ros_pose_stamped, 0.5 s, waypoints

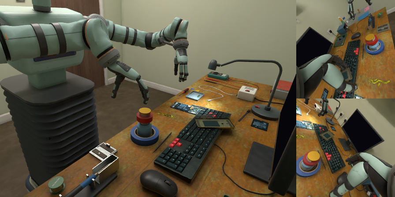R 539 -28 216, 0 0 -100, 90 43 0, 81, tips 12 -11 103, 18 89 104, 3 89 106. L 544 283 207, -8 6 -99, -76 64 10, 50, tips 12 -8 105, 17 -71 105, 3 -71 105. Camera 873 -407 456, -52 74 -43, 81 59 4
right_pose: {position: {x: 0.5394, y: -0.0276, z: 0.2165}, orientation: {x: -0.535, y: -0.845, z: 0.000, w: 0.001}}
right_gripper: {position: 0.0806}
right_thumb: {thumb_x: 0.0124, thumb_y: -0.0106, thumb_z: 0.1030}
right_index: {index_x: 0.0181, index_y: 0.0888, index_z: 0.1044}
right_middle: {middle_x: 0.0030, middle_y: 0.0894, middle_z: 0.1057}
left_pose: {position: {x: 0.5443, y: 0.2826, z: 0.2070}, orientation: {x: 0.423, y: -0.904, z: -0.046, w: 0.022}}
left_gripper: {position: 0.0502}
left_thumb: {thumb_x: 0.0123, thumb_y: -0.0079, thumb_z: 0.1047}
left_index: {index_x: 0.0174, index_y: -0.0709, index_z: 0.1054}
left_middle: {middle_x: 0.0033, middle_y: -0.0706, middle_z: 0.1052}

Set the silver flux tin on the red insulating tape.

finished: true
